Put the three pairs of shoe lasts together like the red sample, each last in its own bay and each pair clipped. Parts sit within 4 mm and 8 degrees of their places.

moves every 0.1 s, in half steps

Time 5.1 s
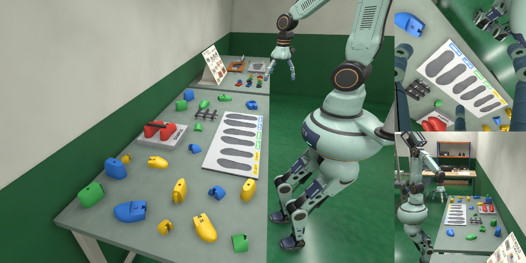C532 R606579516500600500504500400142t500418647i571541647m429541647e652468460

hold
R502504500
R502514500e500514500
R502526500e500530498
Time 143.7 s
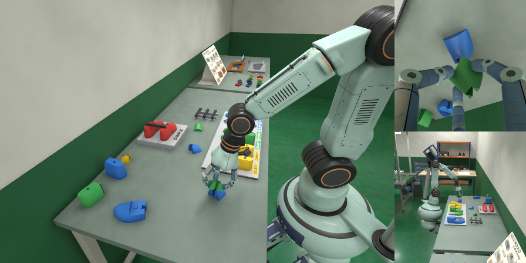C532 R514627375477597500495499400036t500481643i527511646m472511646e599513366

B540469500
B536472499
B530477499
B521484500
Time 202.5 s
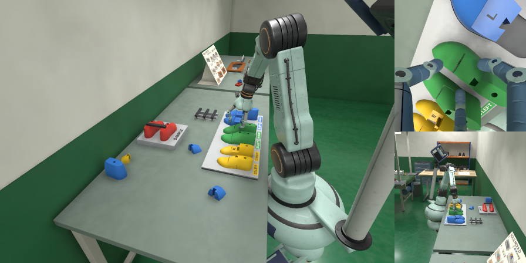C532 R553627480484598506595518473059t500462647i533519647m467519647e560518403

R460464477504476500500
R439480463506462499500t500498500i501501500m499500500
R417490451510448497500
R405494442512438497500t500498500i502501500m498501500
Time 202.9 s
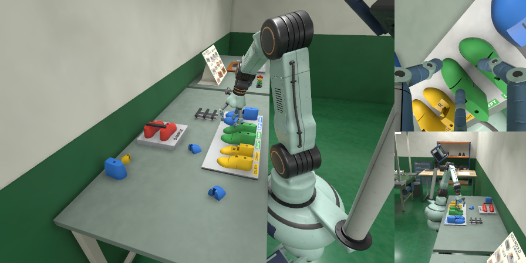C532 R539622472484598507599516501061t500461647i533519647m467519647e558516393

R400496438512436497500
R400498438510436497500t500498500i502501500m498501500
R400498440510436499500
R398498441512434499500t500498500m498501500
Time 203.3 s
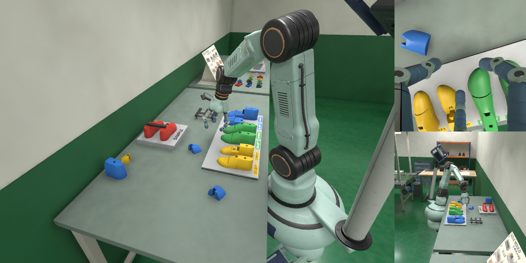C532 R518621459483598507587511548065t500459647i535520647m465520647e557516385

R398498441512434499500i501501500
R398498441512436497500t500498500i502501500m498501500
R398498441510436497500
R398498441510436499500t500498500i502501500
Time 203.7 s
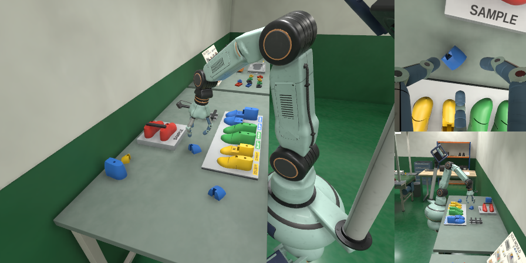C532 R495620445483598508554502584068t500457647i536521647m463521647e555516382

R401500442512436499500m499501500
R398500441512436497500i502501500m498501500
R396498441512436497500t500499500
R394498441512434497500i501501500
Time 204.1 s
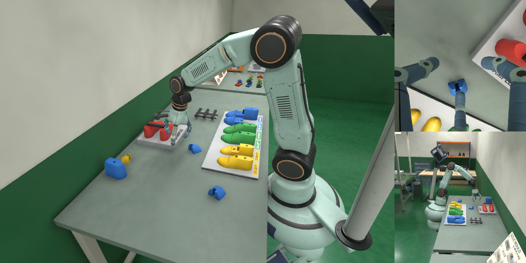C532 R473620432482598509508492599072t500456647i538522647m462522647e548518383

R396498441512434497500
R398498441512436497500
R398498441512436497500
R398500441512436497500
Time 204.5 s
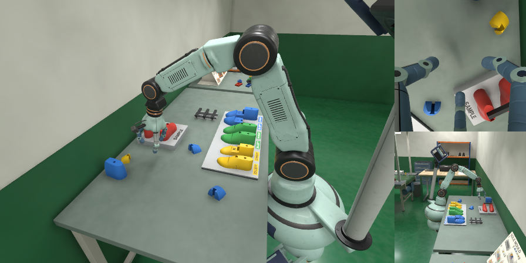C532 R451619419481598509460484590072t500456647i538522647m461522647e537524384

R398500441514436497500
R401500442514436497500
R409500446512442497500
R420504453510450497500
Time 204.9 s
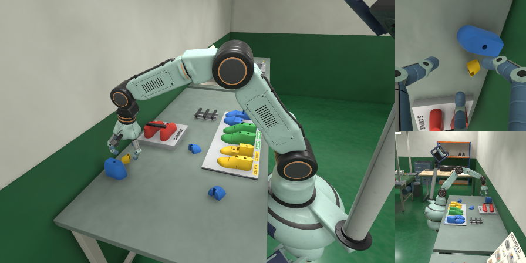C532 R429619406480598510423478560072t500456647i538522647m461522647e523532383

R445510467506464497500
R468514481504478500500
R485508493
hold
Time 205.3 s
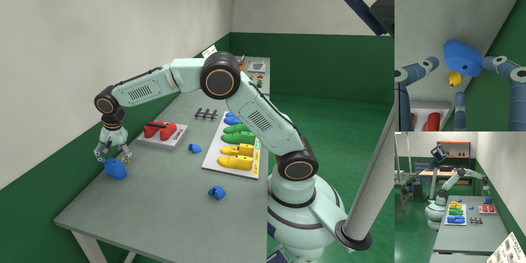C532 R421621401480597510413478544072t500456647i538522647m461522647e517538383

hold
R502502500
R500510500
R500522500500498500500
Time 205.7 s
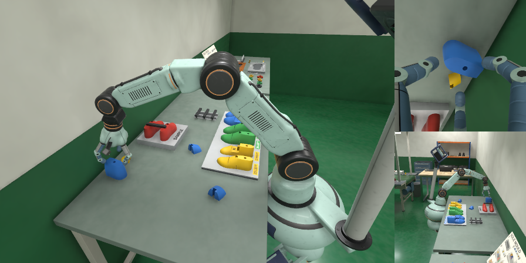C532 R421623401480597510413477544072t500456647i538522647m461522647e517538383

R500542500
R500556500
R500562500
R500558500
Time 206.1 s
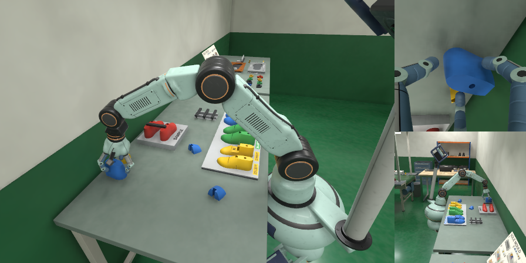C532 R421635401480597510413478543072t500456647i538522647m461522647e514541383

R500542500
R500526500
R500514500
hold
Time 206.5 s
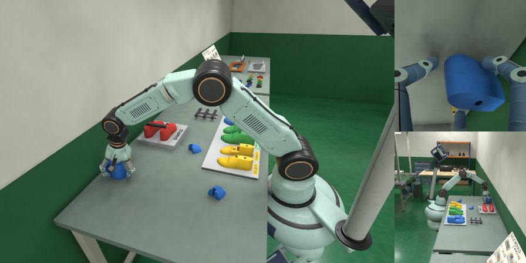C532 R421640401480597510413477543072t500456647i538522647m461522647e512543383

hold
Rt500506500i495497500m505497500
Rt500512500i490494500m510494500
Rt500512500i490494500m511494500
Rt500512500i489494500m511494500
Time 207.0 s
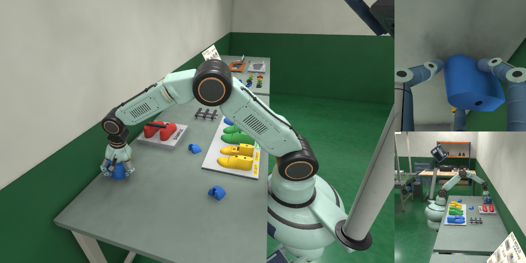C532 R421640401480597510413477543055t500466647i532518647m469518647e512543383

Rt500500499i498499499m502499499
Rt500505498i491495497m509496497
R500500500t500510496i484491494m516492494
Rt500513496i481490493m519490493
hold
Rt500512496
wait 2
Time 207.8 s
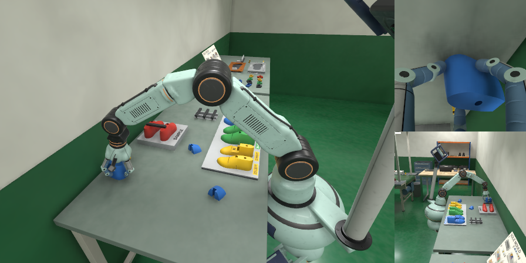C532 R421640401480597510413478543051t500468646i530516647m470516647e512543383

R500484500
R500466500
R502442502
R508426505
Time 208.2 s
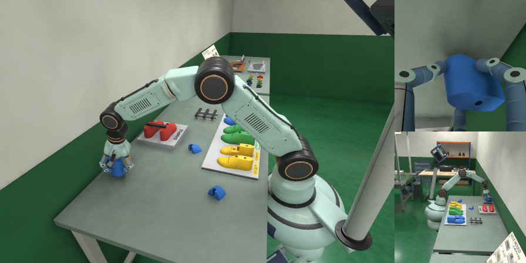C532 R421633402480597510413478543051t500468646i530516647m470516647e514541383

R523434512
R542454522
R566470540500498500500
R587476555
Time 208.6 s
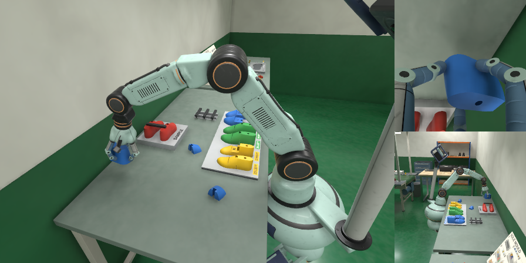C532 R430622407479597509412477543051t500469646i530516647m470516647e523532384

R600478560500498500500i481492493m518492493
R600480560500496500500
R602480559
R600480562500498498500
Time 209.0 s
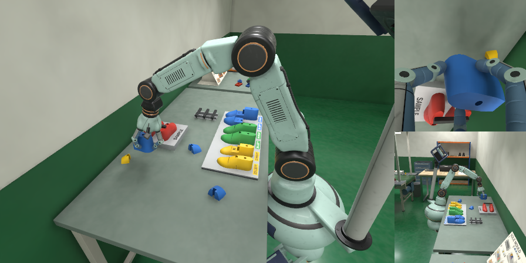C532 R452618420478597509412476541050t500469646i530517646m470516646e539522384

R602480563502498498500
R602482561502498498500
R602484561500496500500
R604488563
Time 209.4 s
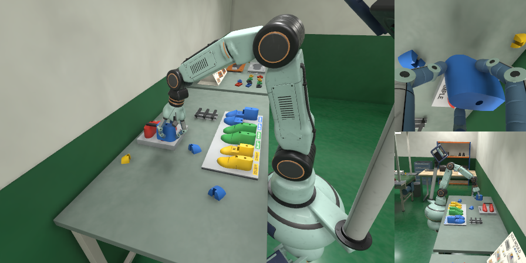C532 R475614433478597508411476538049t500471645i530516646m470516646e552517382

R604494563502498498500t500508497i481493493m519493493
R604498563502498498500
R602498561502498498500i480494493
R604498563502498498500m519494493
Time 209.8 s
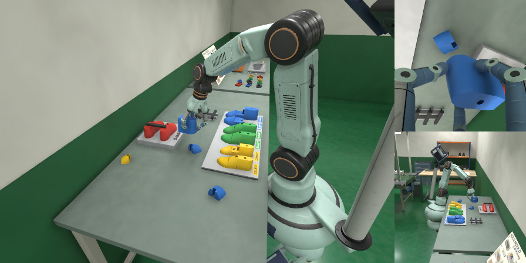C532 R497614447477597508410476537047t500472645i530516646m470515646e558515379

R606498565502496498500
R604498565
R604498565500498498500m520495493
R604498565500498498500i480494493
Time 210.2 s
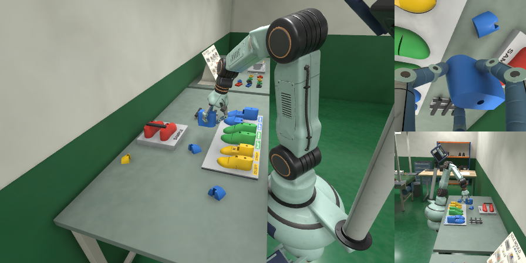C532 R520613461477597508409476534047t500472645i530516646m470516646e559515382

R602498565502498500500
R602498565502496500500t500506498
R604498565
R602496565500498498500i479495493m521495493
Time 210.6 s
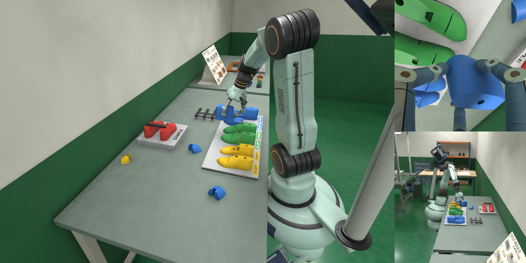C532 R543613474476597507409475532047t500472645i530516646m470516646e560515391

R602496565500498498500
R602498563502498498500
R602500563502498498500t500505499
R596500560502498498500
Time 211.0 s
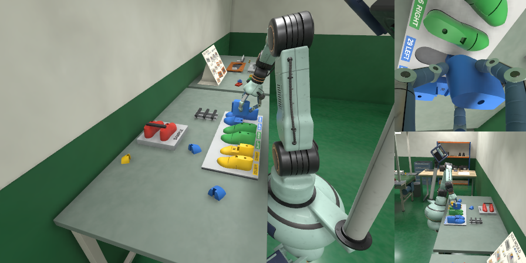C532 R565612488476597507408475530047t500472645i530516646m471516646e566517405

R576510548502498500500
R553526533500498500500
R530550519
R513566509
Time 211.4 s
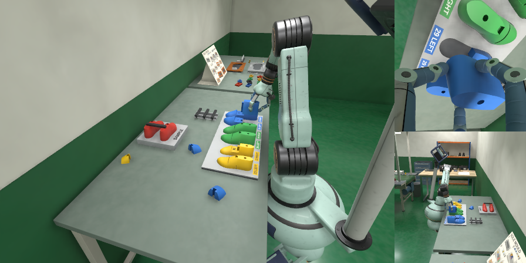C532 R578618495476597506408475529047t500472645i530516646m471516646e571520416

R504558502i478495492m521496492
R502540498t500504498
R500518498t500504499m521496493
R500504500i479496493
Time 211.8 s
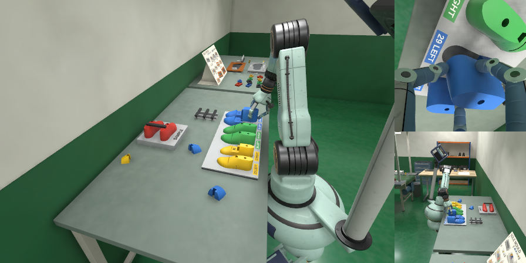C532 R578628496476597507408475529047t500472645i530516646m471516646e572522421

hold
hold
hold
R502500498t500503499
R502502498m521497493
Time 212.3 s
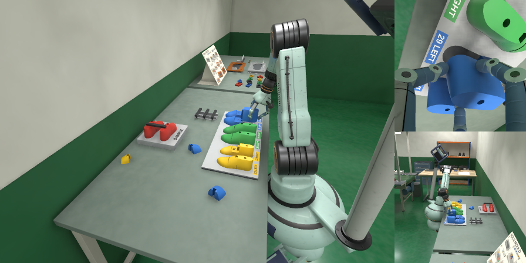C532 R578628495476597507407475529047t500472645i530516646m471516646e572522421

R504504498500502500500
R504506498
R502506500i479497493
R500506500
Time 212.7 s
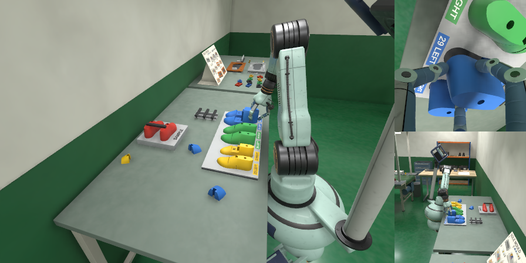C532 R579630495477597507408475530048t500472645i530516646m471516646e572522421

R500506500
R500508500m521497493
R500508500t500502499
R500508498
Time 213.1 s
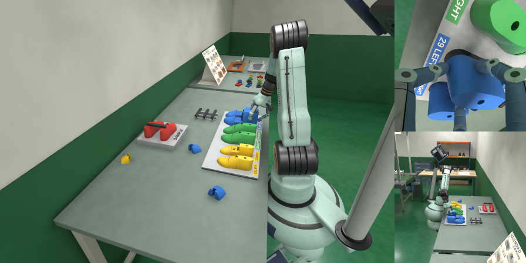C532 R579631495477597507408476530048t500472645i530516646m471516646e572523422

R500508498
R500510500
R500510500
R498510500
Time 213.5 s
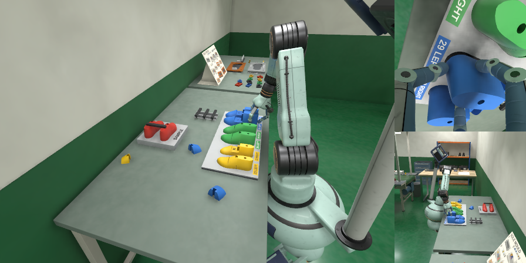C532 R579634495476597507408476530048t500472645i530516646m471516646e572523423

R498510500
R500510500
R500508500
R500508500
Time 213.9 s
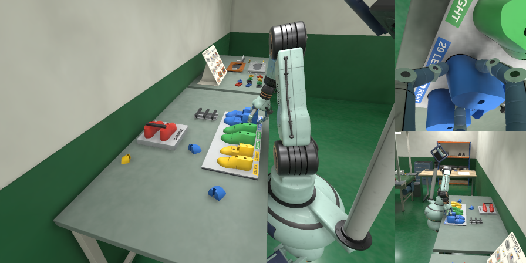C532 R579636495477597507408476530048t500472645i530516646m471516646e572524425

R500508500
R500508500
R500498500
hold
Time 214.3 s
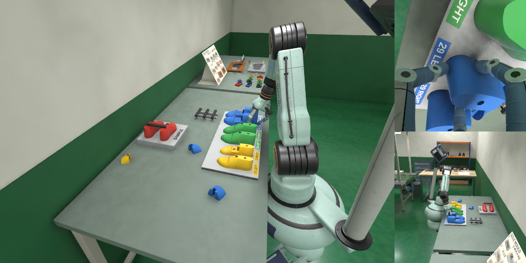C532 R579637495476597507408475530048t500472645i529517646m470517646e573524425

hold
Rm522497493
Rt500502500
hold
R500498500502498500500
R502500500506498499500
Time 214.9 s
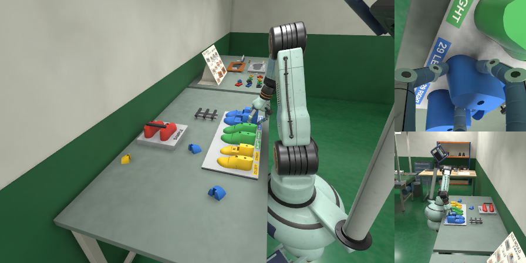C532 R579637495477597507407476529048t500472645i529517646m470517646e572524425

Ri479496493
R500500502502500502500
hold
R500498500m523496492
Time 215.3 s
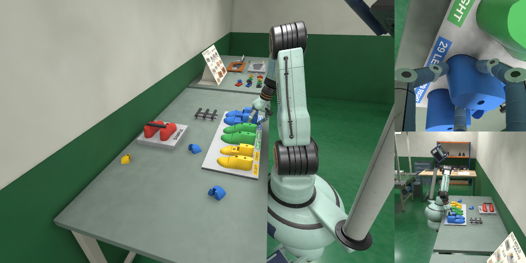C532 R579637496476597509407474528048t500472645i530517646m471517646e572524424

R498498498
R500498496m522496492
Rm521497493
R502498500
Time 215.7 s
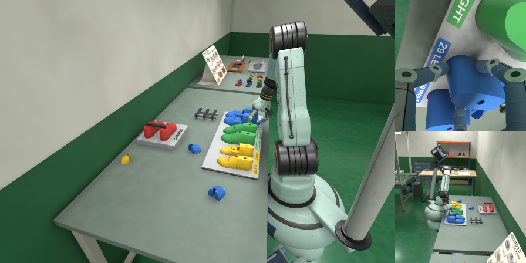C532 R579637495476597510408474528048t500472645i529517646m470517646e572523424

R502500502
R502502502
R500504502
R500504500m522496492
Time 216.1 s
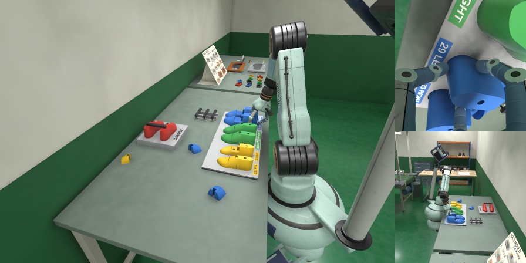C532 R579637495476597509408474528048t500472645i529517646m470517646e573524425

R500502500
hold
R500500500
hold
Rm521496493
R500502500t500501500i489497497m512497497
Rt500501500i499500500m501500500
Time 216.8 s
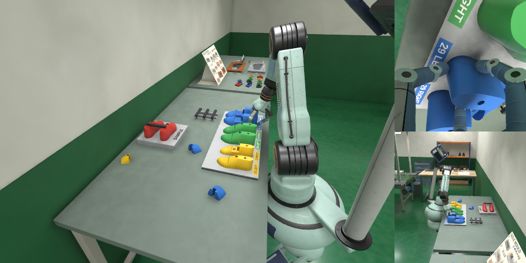C532 R579638495476597509408474528048t500472645i530517646m470517646e573524425

Rt500498500i502501500m498501500
Rt500496500i503502500m497502500
Rt500488500i506504500m494504500
Rt500489501i507505501m493505500
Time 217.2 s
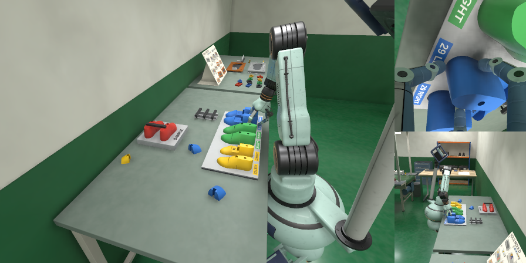C532 R579638495476597510408474528060t500464646i534520646m465520646e573524425

Rt500492501i504502501m497502500
Ri501500500
R500492500t500498500i499499500
R500478500t500499500
